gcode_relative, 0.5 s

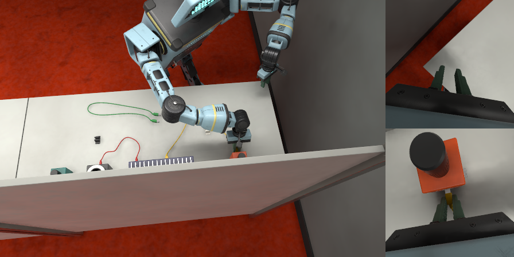R 656 -172 47, 29 -20 -94, -58 -82 -1, 14. L 497 194 97, 17 0 -99, -1 -100 0, 26. Base. Camera 824 -659 1341, -28 28 -92, 66 75 3

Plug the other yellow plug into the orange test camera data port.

T1 G91 G1 X8.6 Y-5.8 Z-0.1 A0.0 B0.0 C0.0 S0.0
